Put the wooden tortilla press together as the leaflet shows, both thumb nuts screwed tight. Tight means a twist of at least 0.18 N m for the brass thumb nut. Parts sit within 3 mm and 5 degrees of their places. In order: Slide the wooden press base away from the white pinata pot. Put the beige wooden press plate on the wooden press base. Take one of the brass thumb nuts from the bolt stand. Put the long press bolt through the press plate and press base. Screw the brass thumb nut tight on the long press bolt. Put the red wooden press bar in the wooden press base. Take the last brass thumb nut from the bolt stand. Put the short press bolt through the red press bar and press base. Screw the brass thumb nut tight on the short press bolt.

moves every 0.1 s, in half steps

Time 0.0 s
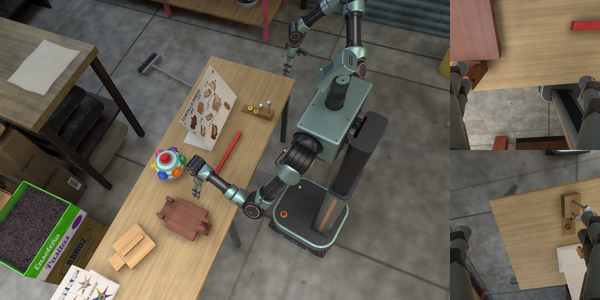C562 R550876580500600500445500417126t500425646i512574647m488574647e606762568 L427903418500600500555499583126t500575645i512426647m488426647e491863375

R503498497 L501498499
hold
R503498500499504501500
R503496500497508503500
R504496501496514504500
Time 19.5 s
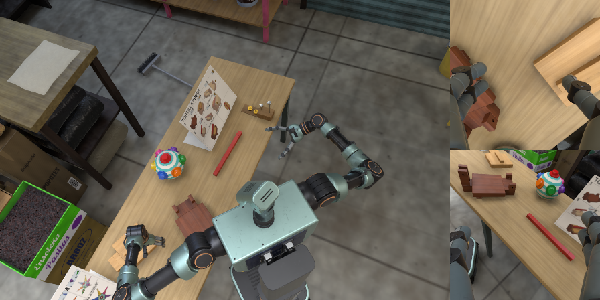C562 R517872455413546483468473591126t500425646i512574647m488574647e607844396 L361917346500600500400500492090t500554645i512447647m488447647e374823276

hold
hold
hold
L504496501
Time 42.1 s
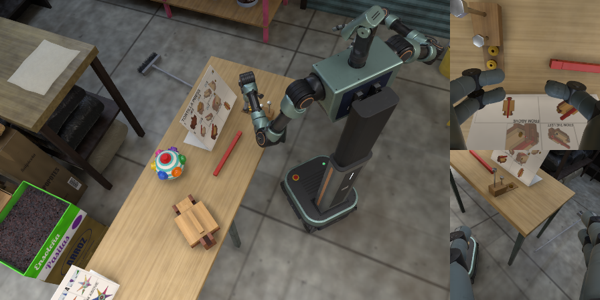C562 R620872614413547483468473591126t500425646i512574647m488574647e710843553 L490908539502600499456499410042t500530630i512471631m488471631e509871463

B533456500
B530460500
B528464500
B525468500
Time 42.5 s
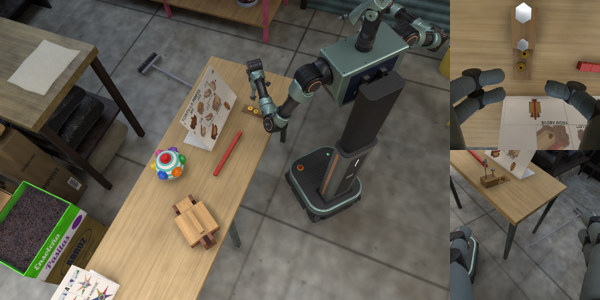C562 R630872633413546483468473591126t500425646i512574647m488574647e720843572 L500908557502600498456499410042t500530630i512471631m488471631e520871482

B522472500
B518476500
B514482500
B510486500
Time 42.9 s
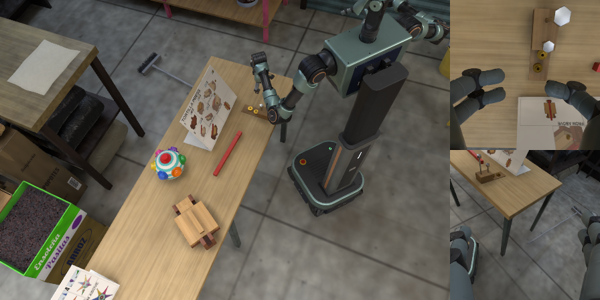C562 R635872643413546483468473591126t500425646i512574647m488574647e726843583 L505908567502600498456499410042t500530630i512471631m488471631e525871494

B507490500
B503495500
hold
hold
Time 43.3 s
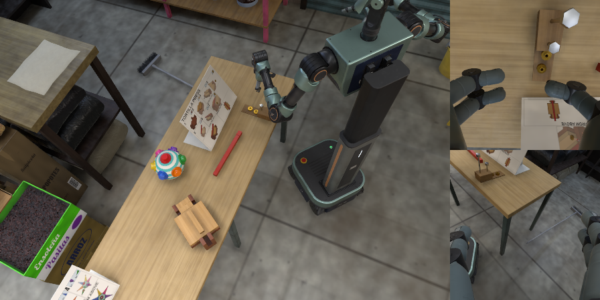C562 R637872645413547483468473591126t500425646i512574647m488574647e728843586 L507908569502600498456499410042t500530630i512471631m488471631e527871496

hold
hold
hold
hold
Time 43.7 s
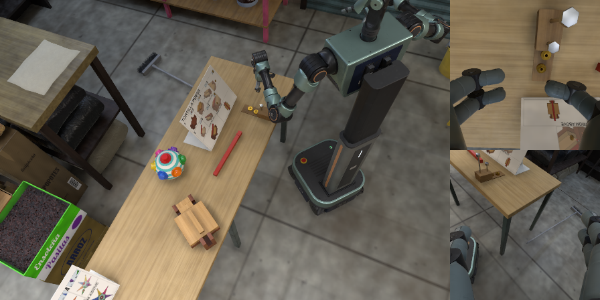C562 R636872645413547483468473591126t500425646i512574647m488574647e727844586 L507908569502600499456500410042t500530630i512471631m488471631e527871497

hold
hold
L481536490500486500500
L462574488501470501500
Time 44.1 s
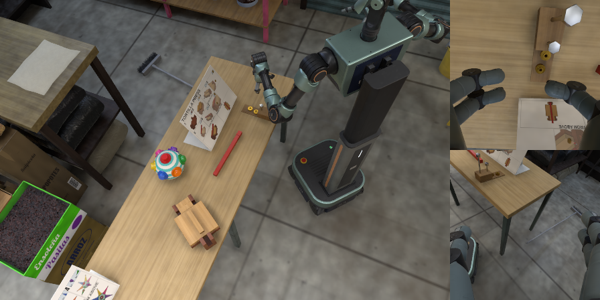C562 R636872645413547483468473591126t500425646i512574647m488574647e727843586 L506910569502600499459500409042t500530630i512471631m488471631e527871496

L449602484501460501500
L445608485500456503500
L445610482500456503500
L447606485501458504500
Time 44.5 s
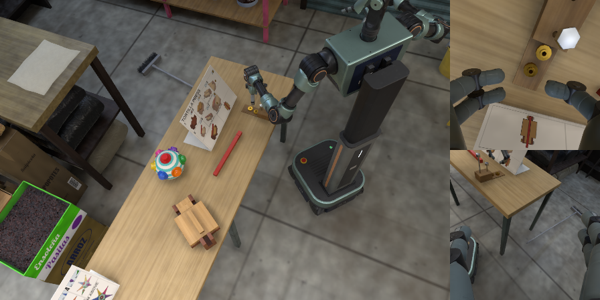C562 R636872645413547483468473591126t500425646i512574647m488574647e727844586 L493936566501600499492499400042t500530630i512471631m488471631e527871495

L456590485503464503500
L467566491501472501500
L482536493501484501500
L494512497
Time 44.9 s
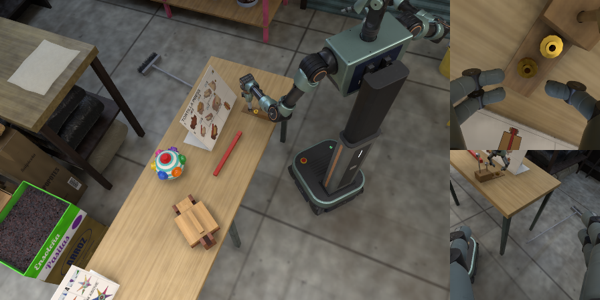C562 R636872645413547483468473591126t500425646i512574647m488574647e728843586 L487947564501600499509499400042t500530630i512471631m488471631e527871498

hold
hold
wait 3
L500498500
hold
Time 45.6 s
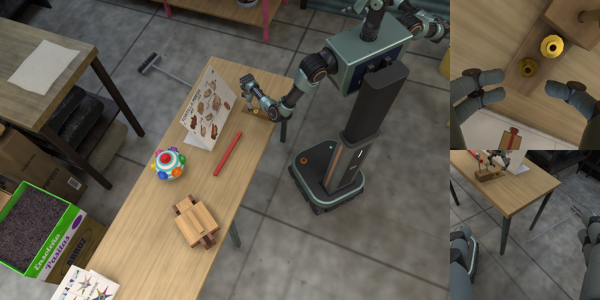C562 R636872645413547483468473591126t500425646i512574647m488574647e727844586 L487948565500600500509500400042t500530630i512471631m488471631e527871498

L501498499
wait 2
L503518497
L506536494
L506544494
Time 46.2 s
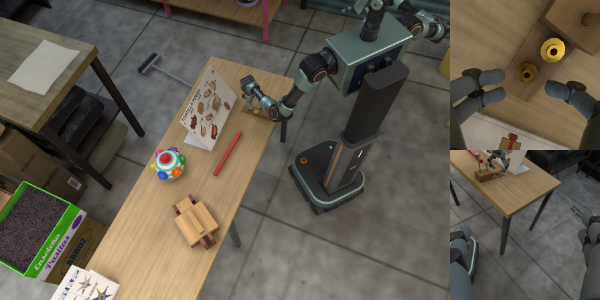C562 R636872645413547483468473591126t500425646i512574647m488574647e727844586 L488951564500600499509499400042t500530630i512471631m488471631e528872499

L503540497499502501500
L503528500
L501514499
L500506497
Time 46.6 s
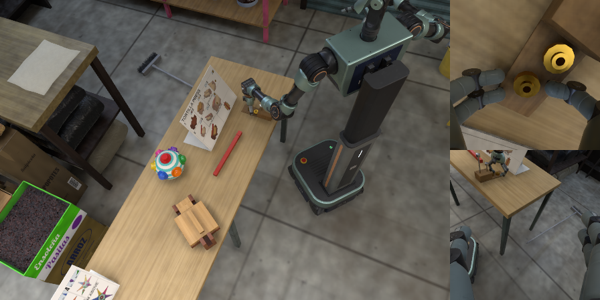C562 R636872645413547483468473591126t500425646i512574647m488574647e727844586 L488958564500600499508499400042t500530630i512471631m488471631e530873502

hold
hold
Lt500495500i500505500m500504500
Lt500494500m500505500
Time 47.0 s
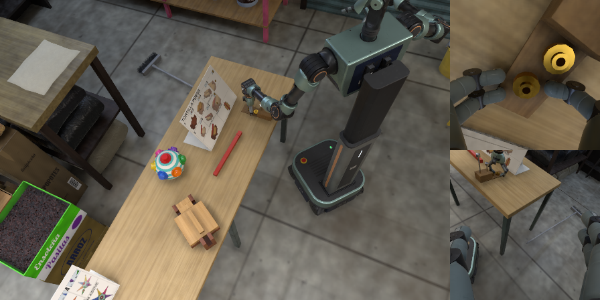C562 R636872645413547483468473591126t500425646i512574647m488574647e728843586 L488958564500600499508499400038t500528630i512473631m488473631e530873502

Li500506500m500505500
Lt500497500i500506500m500505500
Li500505500m500505500
Lt500498500i500506500m500505500
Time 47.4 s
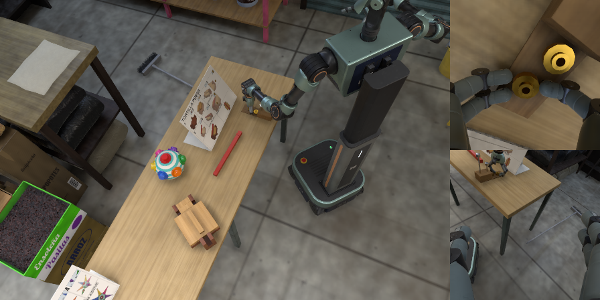C562 R636872645413547483468473591126t500425646i512574647m488574647e728844586 L488958564500600499508499400028t500524630i512479631m488479631e530873502

Lt500497500i500506500m500505500
Lt500497500i500506500m500505500
Lt500499500i500506500m500505500
Lt500500499i500501499m500501499
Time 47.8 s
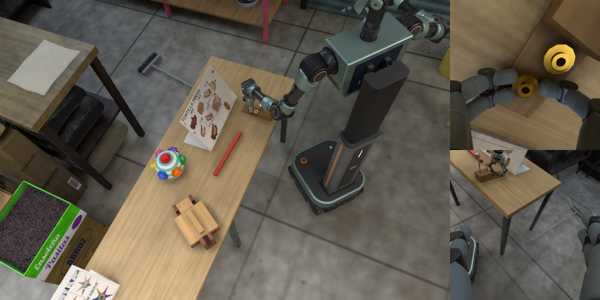C562 R636872645413547483468473591126t500425646i512574647m488574647e727844586 L488958564500600499508499400022t500523630i512485632m488483631e530873502

Lt500498498i500502498m500501499
Lt500495497m500502498
Lt500496498
Lt500495499i500504499m500504499
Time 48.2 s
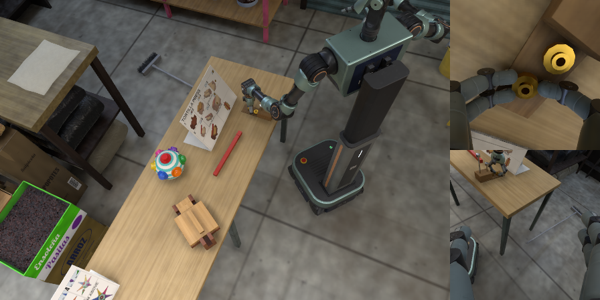C562 R636872645413547483468473591126t500425646i512574647m488574647e728844586 L488958564500600499508499400022t500522629i512484631m488482630e530873502

L501498499
hold
Li500504498
R494500497501498501500t500504500i500496500m500496500
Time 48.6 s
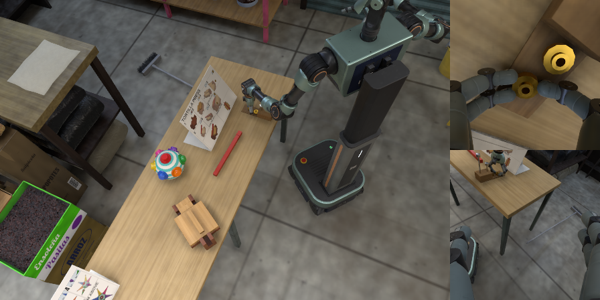C562 R636872645413547483468473591126t500425646i512574647m488574647e728843586 L488958564500600499508499400021t500522630i512484631m488483631e530873502

R460510495511492511500t500510500i500492500m500492500 L501492499
R421520496522486524500t500507503i500495502m500495502 L500484500
R391528495530482532500t500501500i500499500m500499500 L499482499
R375532493534478536500t500506499i500492499m500492499 L497478497
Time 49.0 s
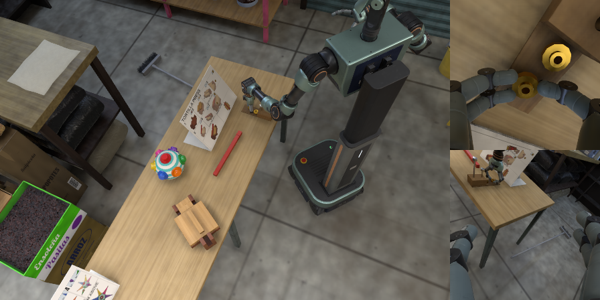C562 R619877644408533480465452581119t500432647i512568648m488568648e711860585 L488955564500600499508499400021t500522630i512484631m488483631e529873501

R374532492536478535500t500507498 L499460499
R374532492536478535500t500509499i500491499m500491499 L500438497
R373532493536478538500t500508500i500489500m500489500 L501424499
R380532495534478536500t500506500i500488500m500488500 L501428499
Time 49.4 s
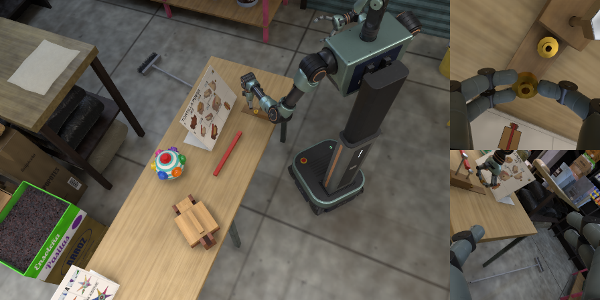C562 R592884643406514470470425560095t500443646i512554647m488554647e679872586 L488943564499600499508499400021t500522630i512484631m488483631e527871496

R387530493533480532500t500506500i500488500m500488500 L500432500
R391528495532482531500t500506500i500489500m500489500 L501434501
R411522494526484525500t500507500i500488500m500488500 L520442520500494486500
R436516497520488520500t500508500i500488500m500488500 L543452545498484470500
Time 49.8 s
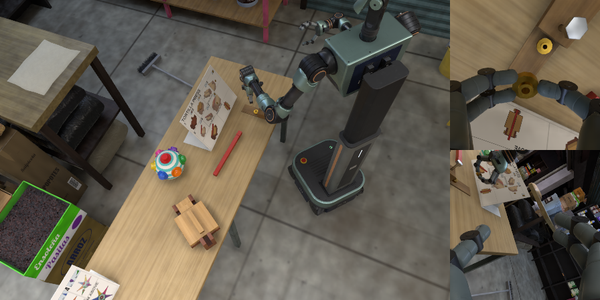C562 R570889642409501459481410539073t500450646i512540647m488540647e656868594 L491930567506600499511498401021t500522630i512484631m488483631e523869494

R465510499513494510500t500509500i500488500m500488500 L565456568495478456500
Rt500509500i500495500m500495500 L575454578495476451500
Rt500509500i500495500m500495500 L579452582495474448500
Rt500511500i500496500m500496500 L579452579496472446500
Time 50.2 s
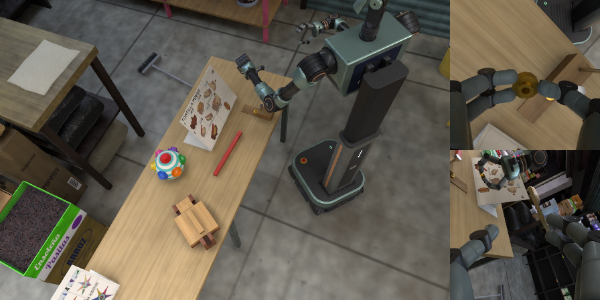C562 R567890642409500458483408536054t500461646i512532647m488532647e651865597 L507921584541591500527487404021t500522630i512484631m488483631e522869512

Rt500502499i500497499m500497499 L580450581496472446500
Rt500511498i500489498m500489498 L578450581496474446500
Rt500505500i500499500m500499500 L576452582496474446500
R501498499t500508499i500495500m500495500 L575452581496474446500
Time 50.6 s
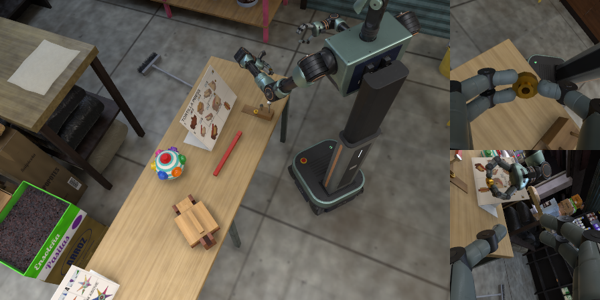C562 R567890642409501458483408536039t500470645i512526646m488526646e651865597 L524910602572569508537471412021t500522630i512484631m488483631e524866527

Rt500501501i500504501m500504501 L576452579495474448500
L580452581495472448500
L580454581496472449500
L579456579498472448500
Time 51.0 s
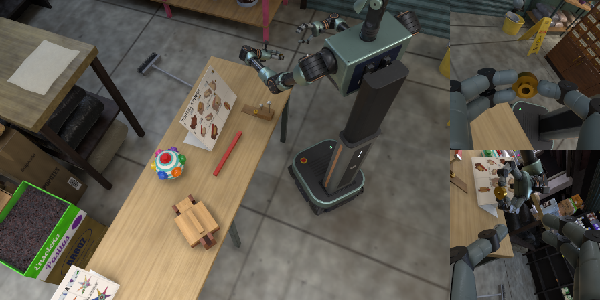C562 R567890642409501458483408536041t500470646i512528647m488528647e651865597 L539901617589542520539455420021t500522630i512484631m488483631e528864538

L580456578498472448500
L582456577495472448500
L575460567495476453500
L559466554497480463500
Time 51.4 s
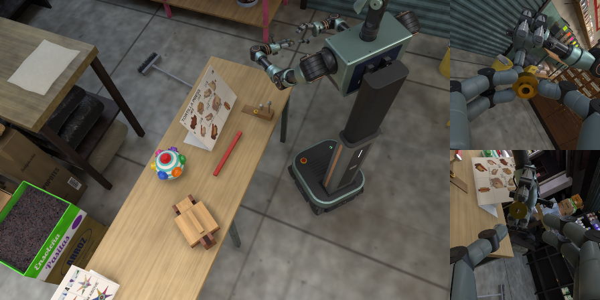C562 R567890642409501458483408536042t500470646i512529647m488529647e651865597 L557890636592505538533437429021t500522630i512484631m488483631e537864544

L534478531498488479500
hold
L501498499501498499500
hold
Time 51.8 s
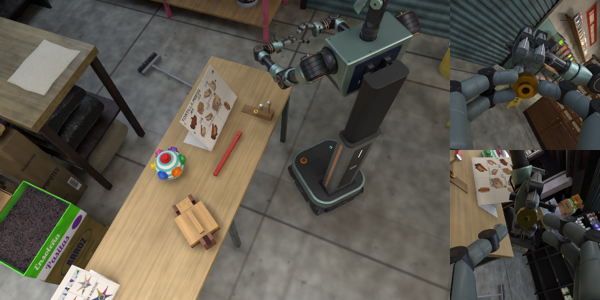C562 R567890642409500458483408536042t500470646i512529647m488529647e651865597 L559889639591500541531435431021t500522630i512484631m488483631e539865545

L501498496
hold
hold
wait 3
L501496496
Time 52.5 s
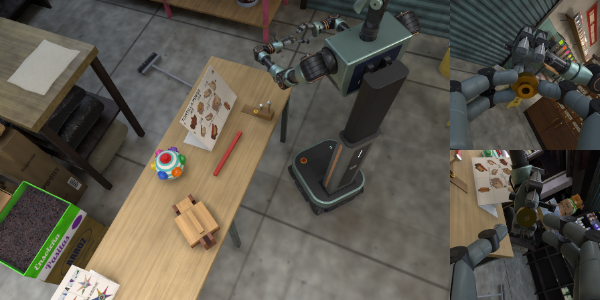C562 R567890642409501458483408536042t500470646i512529647m488529647e651865597 L559889639591500542532435430021t500522630i512484631m488483631e540865545

hold
hold
R487496487
R474496481500500503500
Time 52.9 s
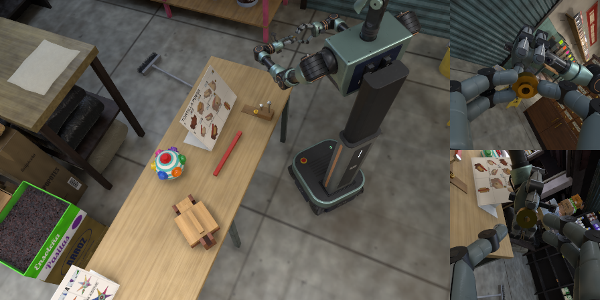C562 R566890642409501458483408536042t500470646i512529647m488529647e651865597 L559888638591500542532435430021t500522630i512484631m488483631e540865545

R474496481 Lm500504497
R483496486
R487496490
R490498493
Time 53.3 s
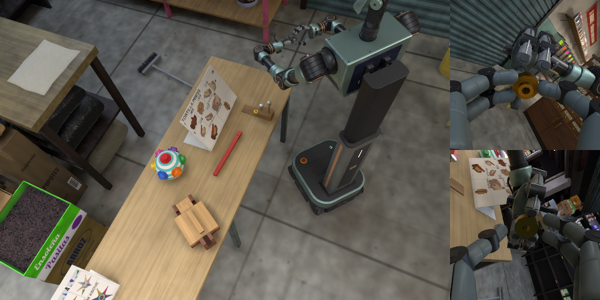C562 R561889639409499458484408536042t500470646i512529647m488529647e648865595 L559888638591500542532435430021t500522630i512485631m488483630e540865545

R494498494
hold
hold
Rt500505500i500496500m500496500
Rt500513500i500488500m500488500
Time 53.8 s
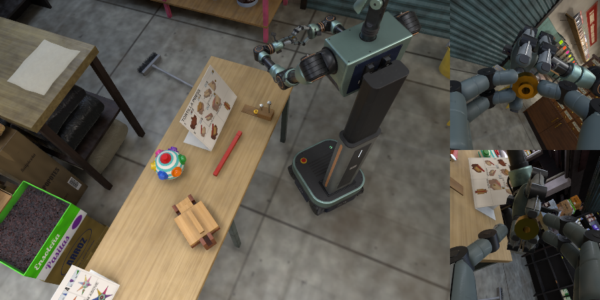C562 R561890638409499458484408536040t500471646i512528647m488528647e647865595 L559888638591500542532435430021t500522630i512485631m488483630e540865545

Rt500513500i500488500m500488500
Rt500505500i500492500m500492500
Rt500507497i500495498m500494498
Rt500517492i500488495m500487495
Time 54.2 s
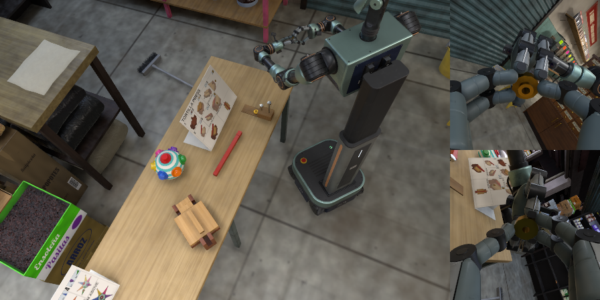C562 R561890638409499458484408536024t500480646i512520647m488520647e648865595 L559889638591500542532435430021t500522630i512484631m488483630e540865545

Rt500526487i500481492m500481492 Lt500497499i500503499m500503499
Rt500526487i500479492m500480492
Ri500478491m500480492 Li500504498
Lm500504499
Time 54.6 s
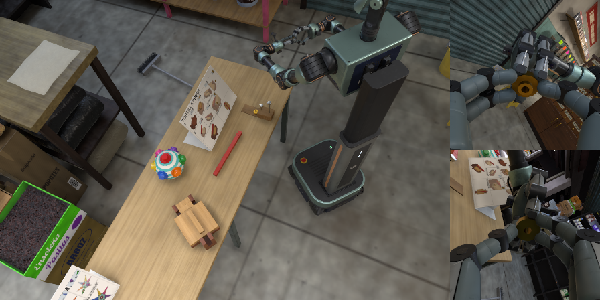C562 R561890638409499458484408536019t500483644i512520647m488519646e648865595 L559889638591500542532435431022t500522630i512484631m488483630e540865545

Lt500496498i500505497
Ri500477491
hold
Lt500497499i500504498m500503499
Lt500499500i500501500m500501500
Lt500501500i500499500m500499500
Lt500502500i500498500m500498500
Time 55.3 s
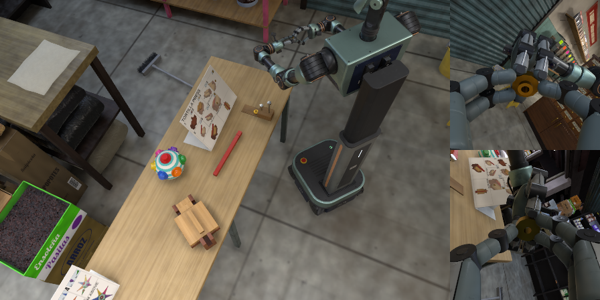C562 R561890638409499458484408536019t500483644i512520647m488518646e648865595 L559888638591500542532435431024t500523630i512482632m488482631e540865545

Lt500504500i500497500m500496500
Lt500505500i500496499m500495499
Lt500510501i500489499m500491500
Lt500508500i500491499
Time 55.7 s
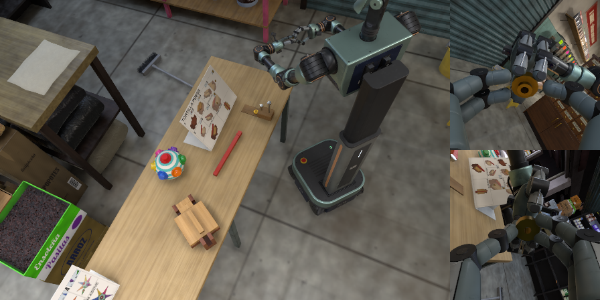C562 R561890638409499458484408536018t500483644i512520647m488518646e648865595 L559888638591500542532436430038t500530631i512475631m488475630e540865545

Lt500502499i500494499
Lt500498499
hold
hold
hold
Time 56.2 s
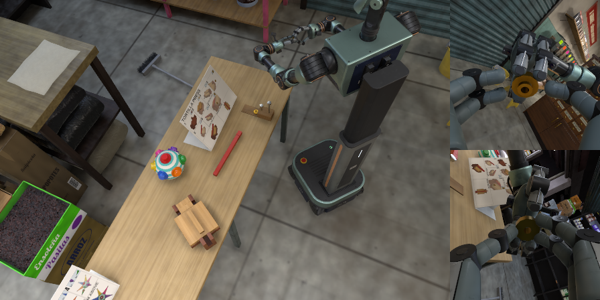C562 R561890638409499458484408536018t500483644i512520647m488518646e648865595 L559888638591500542532435430041t500530629i512472630m488472631e540865545

L494498494
L487498490
L474498483
L463498478
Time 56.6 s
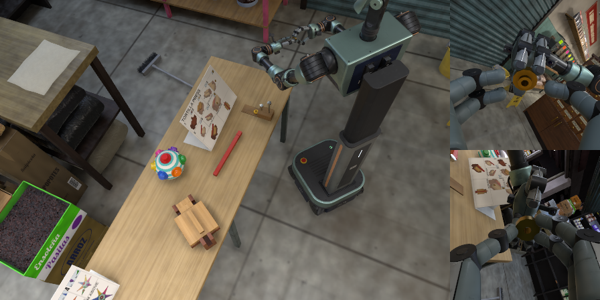C562 R561890638409499458484408536018t500483644i512520647m488518646e648865595 L555889636591500542532435430041t500529630i512472630m488472631e538865544

Rt500523490i500477490 L457498475
L460496478
L477498486
L493498493
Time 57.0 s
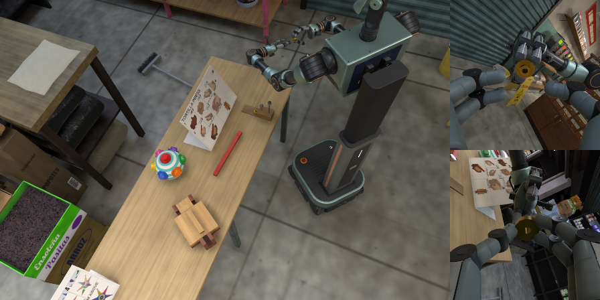C562 R561890638409499458484408536019t500483645i512519646m488517646e648865595 L549889633591500542532435430041t500529630i512472630m488472631e533864542

hold
hold
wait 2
Lt500501502i500498502m500498502
Lt500510509i500489510m500488510
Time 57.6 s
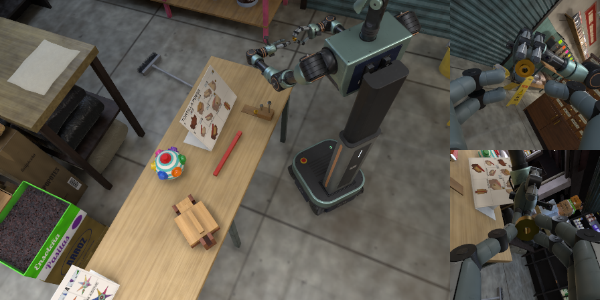C562 R561890638409499458484408536019t500482645i512519646m488517646e648865595 L548889633591500542532435430043t500530631i512471632m488471632e533864542

Lt500523516i500472517m500472516
Lt500537514i500466514m500465514
Lt500535507i500471507m500471507
Lt500522501i500484501
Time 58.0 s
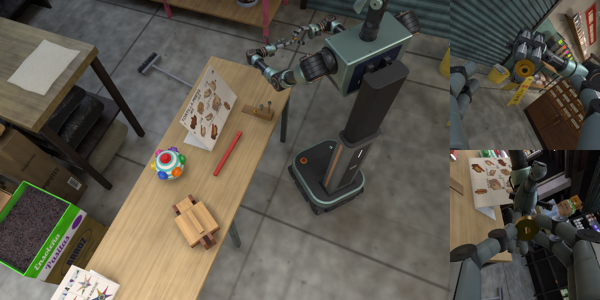C562 R561890638409499458484408536019t500482645i512519646m488517646e648865595 L549889633591500542532435430111t500565647i512437648m488436648e533864542

Lt500510499i500489499m500490499
Lt500503499i500494499
hold
L497492486503502508500t500495500i500505500m500504500
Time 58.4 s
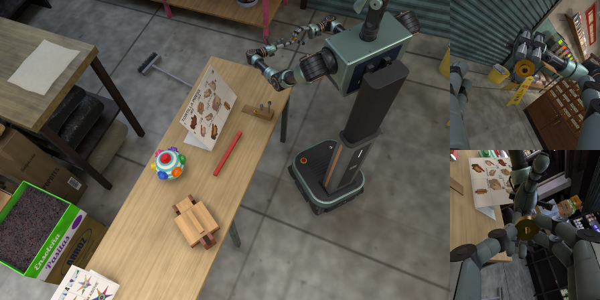C562 R561890638409499458484408536019t500482645i512519646m488517646e648865595 L549889633591500541532436430126t500574646i512426647m488426647e533864542

L490482465509504522500t500495500i500505500
L482474441512508537500t500488500i500512500m500511500
L479468421515512548500t500490500i500511500m500511500
L473468410518516556500t500491499i500511499m500510499
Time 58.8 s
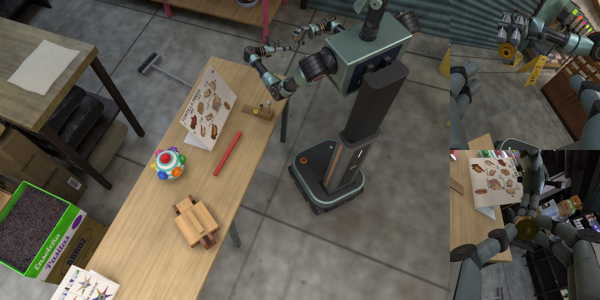C562 R561890638409499458484408536019t500482645i512519646m488517646e648865595 L544884620590523537543454423106t500562646i512440647m488439647e531869530

L467472399518522562500t500494499i500511499m500510499
L463476394516528563500t500495500i500511500m500511500
L462486393516532563500t500495500i500512500m500512500
Rt500524488i500477490m500483493 L460496392514536563500t500493500i500513500m500512500
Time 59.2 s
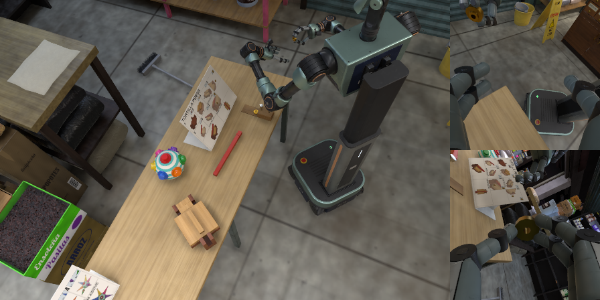C562 R561890638409499458484408536019t500482645i512519646m488517646e647865595 L536882598576559525541485410086t500556646i512453647m488452647e523869514

L462510390511538561500t500492500i500512500m500512500
L462522390509542559500t500491500i500512500m500512500
L462538393509546559500t500491500i500512500m500512500
L463548397506548556500t500491500i500505500m500506500
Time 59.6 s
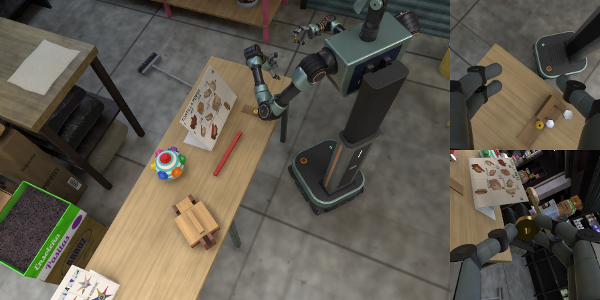C562 R561890638409499458484408536018t500483645i512519646m488517646e647865595 L527889575550586511514505401062t500545646i512467647m488466647e515864496

L465560402504548554500t500491500i500505500m500505500
L468568407502550552500t500489500m500504500
L470572413502554552500t500499500i500501500m500501500
L476568421501552548500t500497499i500505499m500505499
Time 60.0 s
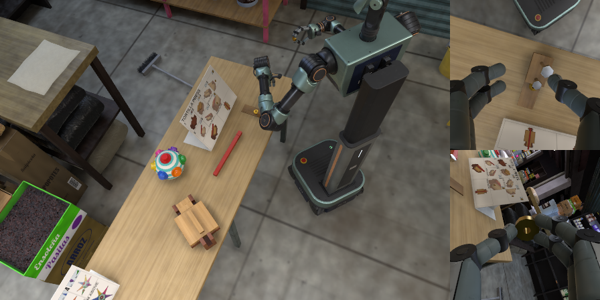C562 R561890638409499458484408536018t500483645i512519646m488517646e647865595 L519904556516599501475505403051t500537646i512469647m488469647e516860479

L485556438499542538500t500495500i500501500m500501500
L492540459499530527500t500495500m500501500
R503498500 L497518480500514514500t500495500
L500504494t500498500i500501500m500502500
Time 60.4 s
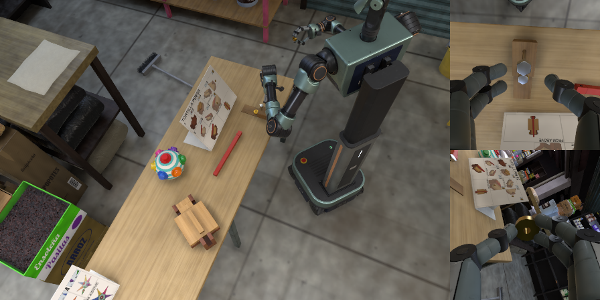C562 R561890638409499458484408536018t500483645i512519646m488517646e647865595 L516911548500600500457500409044t500532645i512471646m488471647e523861470

Lt500498500i500499500m500500501
Lm500499500
Li500499500m500499500
hold
hold
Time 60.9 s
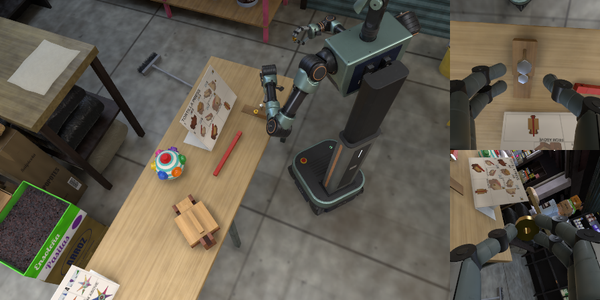C562 R561890638409500458484408536018t500483645i512519646m488517646e647865595 L516911548500600499458500409043t500530645i512470646m488470647e523861470

L503498500
hold
hold
hold
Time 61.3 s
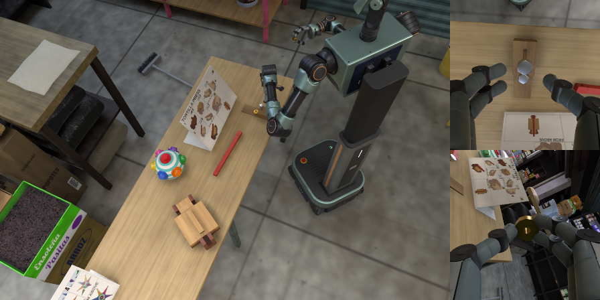C562 R561890638409499458484408536018t500483645i512519646m488517646e647865595 L516911549500600499458500409043t500530645i512470646m488470647e524861470

L503518497499504501500
L506536497499506501500
L506544497
L503538497501502501500
